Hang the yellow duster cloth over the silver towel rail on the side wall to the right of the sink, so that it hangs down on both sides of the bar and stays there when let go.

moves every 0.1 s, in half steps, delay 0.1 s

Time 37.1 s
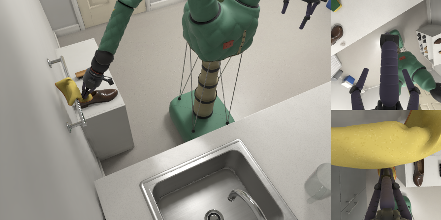C555 R398755452448582476426471561004e476644511 L620660470500600500410500457102e636591556

hold
hold
R508486506
R514474508
R524450514499500502500
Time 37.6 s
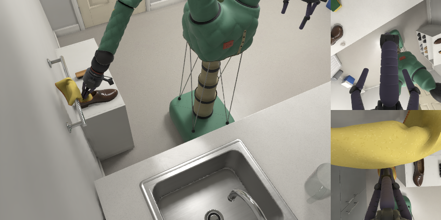C555 R399754452448582476426471561004e476643512 L619660469500600500410500457102e636592556

R535426517498500503500
R536404519496500505500
R530388516498500506500
R517378511498500506500e525412523
R502372501e518406519
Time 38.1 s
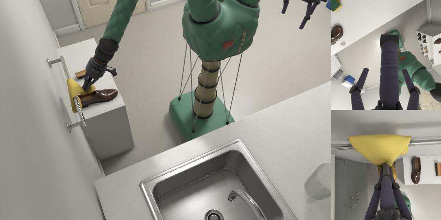C555 R405736455445579474427470562004e484630518 L620660470500600500410500457102e636591556

R484370495499500504500e507416511
R469374488499500504500
R455384482498500503500
R446402478498500503500
R445436476498500503500
